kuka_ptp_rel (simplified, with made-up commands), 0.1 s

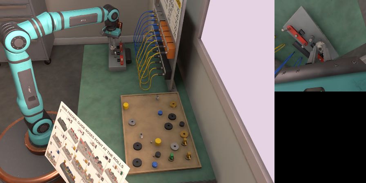R joints -14 0 100 0 79 -30, 640 149 114, 0 0 -100, -70 72 0, 18. Base. Camera 192 -1101 1018, 32 63 -71, 90 -44 2

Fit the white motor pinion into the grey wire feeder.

PTP_REL {A1 0.07, A2 0.01, A3 0.26, A4 0.00, A5 -0.26, A6 -0.07}
GRIP(0.4)
